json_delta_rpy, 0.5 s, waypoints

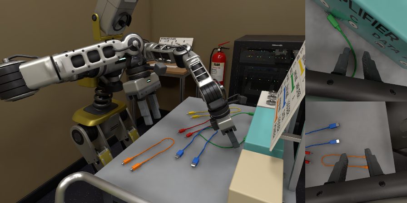R 414 -262 1028, 29 0 -96, 0 -100 0, 36. L 610 -27 875, 42 19 -89, 41 -91 0, 28. Base. Camera 701 -727 1292, -49 79 -37, 86 51 -3

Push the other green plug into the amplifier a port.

{"right": {"rotation": {"roll": 0.0, "pitch": 0.0, "yaw": -0.1}}, "left": {"position": {"x": -2.5, "y": -2.6, "z": -5.1}}}
